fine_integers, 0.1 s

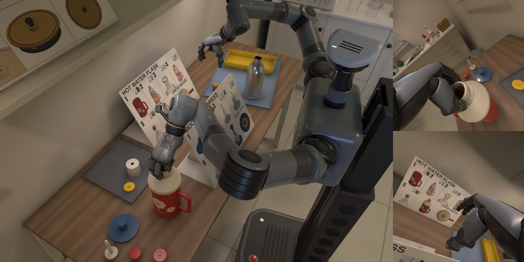R 518 -239 348, 0 -1 -100, 94 -33 0, 76, tips 16 1 123, 28 93 125, 6 93 125, -13 40 67. L 523 270 243, 2 0 -100, -16 -99 0, 42, tips 16 -17 123, 26 -76 125, 6 -76 124, -13 -42 57. Base. Camera 212 836 1055, 23 -67 -71, -95 -33 0
51804,-23931,34783,25550,18144,-58,7555,1648,63,12349,2776,9265,12486,560,9272,12459,-1311,4036,6673,52291,27038,24348,31293,-2494,248,4238,1580,-1723,12310,2623,-7637,12455,560,-7584,12370,-1347,-4199,5694,0,0,0

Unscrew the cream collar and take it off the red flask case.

51061,-18369,34967,24023,20251,-10,7556,1654,73,12318,2754,9282,12484,560,9289,12461,-1322,4046,6629,52151,27099,24035,31335,2435,-56,2752,2159,-5556,11033,2419,-5585,11923,560,-5746,11786,-1328,-4124,5765,-2,-1,-2
